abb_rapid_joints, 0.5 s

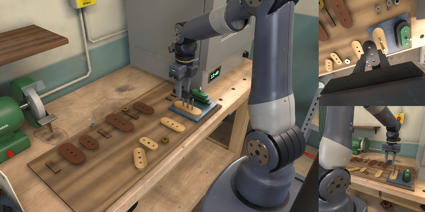R joints 19 23 94 1 63 -16, 439 -128 1015, 0 1 -100, -5 -100 -1, 37. Torso joints 516. Base. Camera -35 562 1536, 53 -62 -58, -76 -65 0
MoveAbsJ [19.0,22.9,94.1,0.7,63.1,-16.4], vmax, fine, tool0;
g_MoveTo 37.3;
Set_torso [515.5];
Set_base [0.0,0.0,0.0];

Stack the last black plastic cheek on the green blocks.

MoveAbsJ [32.5,29.6,85.8,-0.2,64.9,-32.5], vmax, fine, tool0;
g_MoveTo 0.0;
